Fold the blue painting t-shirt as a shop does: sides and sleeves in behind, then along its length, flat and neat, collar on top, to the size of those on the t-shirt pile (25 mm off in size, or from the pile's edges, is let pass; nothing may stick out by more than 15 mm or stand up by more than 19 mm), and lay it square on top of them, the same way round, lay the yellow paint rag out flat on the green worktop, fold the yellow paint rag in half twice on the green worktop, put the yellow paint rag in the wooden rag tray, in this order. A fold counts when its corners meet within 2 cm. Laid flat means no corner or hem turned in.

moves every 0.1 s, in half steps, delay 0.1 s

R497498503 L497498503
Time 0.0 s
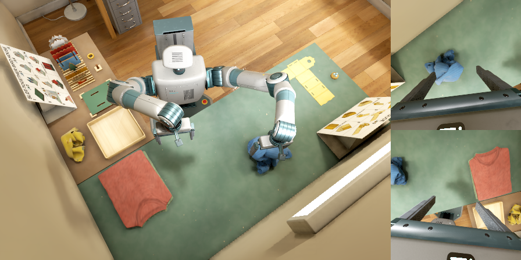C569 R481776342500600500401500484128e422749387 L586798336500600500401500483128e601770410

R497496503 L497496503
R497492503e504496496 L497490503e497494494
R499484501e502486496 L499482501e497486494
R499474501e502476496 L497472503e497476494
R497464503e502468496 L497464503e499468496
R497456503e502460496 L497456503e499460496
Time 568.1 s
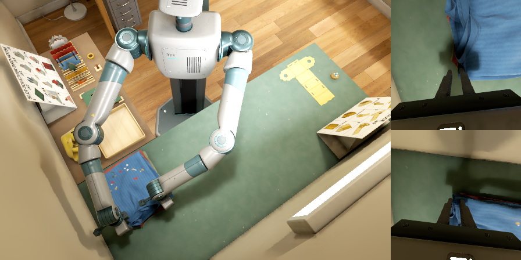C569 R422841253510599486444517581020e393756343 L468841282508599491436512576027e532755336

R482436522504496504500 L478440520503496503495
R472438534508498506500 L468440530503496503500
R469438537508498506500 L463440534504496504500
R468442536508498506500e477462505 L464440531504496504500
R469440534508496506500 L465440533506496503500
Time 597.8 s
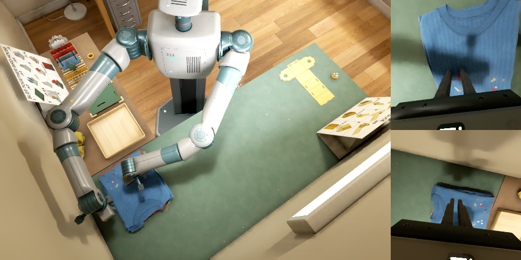C569 R408816273500600500440500580012e374738351 L434843312500600500420500441025e514758341

L561420498500530500500e566464471
L567422498500534500497
L567424498501536499507
L567426498501536499500
L567426498501536499500
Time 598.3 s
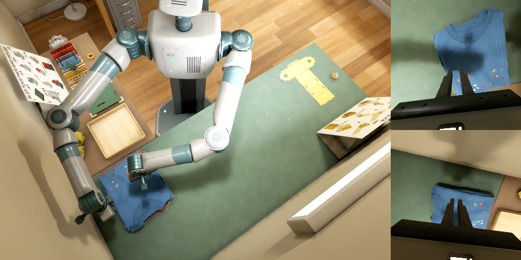C569 R408816273500600500440500580012e374738351 L446826311500600499408500460022e529749335

L564432498501532499500
L547450500501522499500
L525474501501512499503
hold
L503498503500500500495
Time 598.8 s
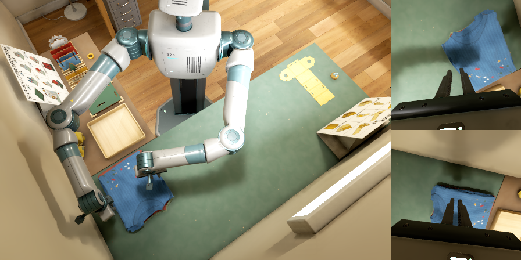C569 R408815273500600500440500580012e374738351 L456815310500600500403500478025e538743333

hold
L503498503500500500500
L503498503
hold
hold
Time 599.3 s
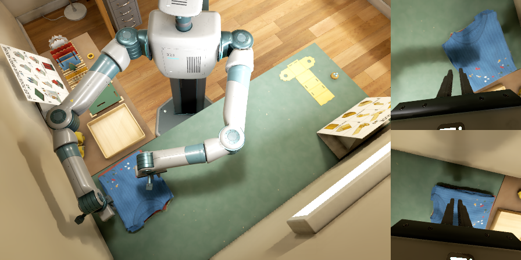C569 R408816273500600500440500580012e374738351 L456815310500600500403500478020e538743333

R498500510500500500505
R494506520499500499509
R482514536496500498500e464504523
R474522551494500497510
R461530569493500496500
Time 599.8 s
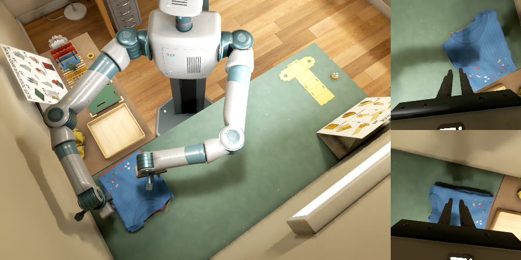C569 R405818278501600498440502580031e368739355 L456815310500600500403500478020e538743333

R455536583493500493509
R449540592493500493500
R449540592493500493504e418518585
R452540586492500494500
R456540582495500494500
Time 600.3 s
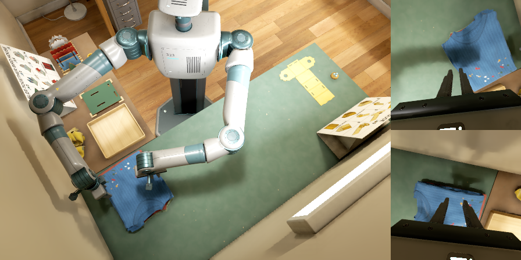C569 R395827296505600492440510579044e349742373 L456815310500600500403500478020e538743333

R461542575495500494500
R465538568495500494500
R465540562493500496500
R468538557493500496500
R471534549495500494500
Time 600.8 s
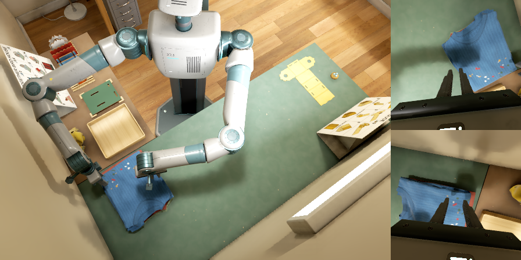C569 R386836310509599487440516579044e338746389 L456815310500600500403500478020e538743333

R479528539496500496500
R485518528497500497500
R491510519
R497504511
hold
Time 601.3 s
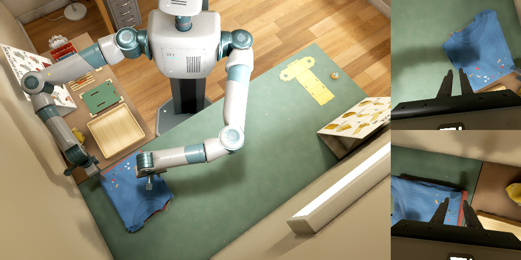C569 R383840316511598485441519578044e335747396 L456815310500600500403500478020e538743333

hold
hold
R500514503
R501530504e506508489
R503542503
R503542500
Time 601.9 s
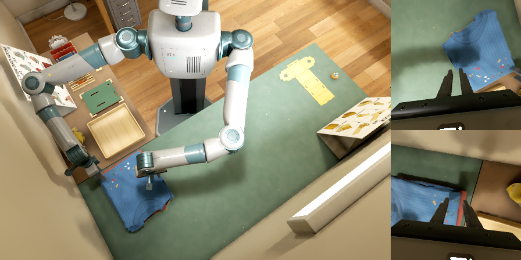C569 R382845316511598485441519578044e335748395 L456815310500600500403500478020e538743333

R503534500
R503524503
R501516501
R501514501
hold
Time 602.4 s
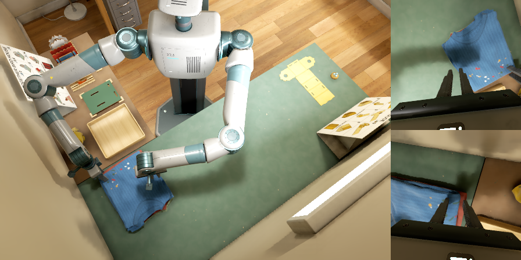C569 R383851316511598485441519578044e336751394 L456815310500600500403500478020e538743333

R501504501500500500494
R503500500
R504498499500500500494
R506498497
R506498497500500500493
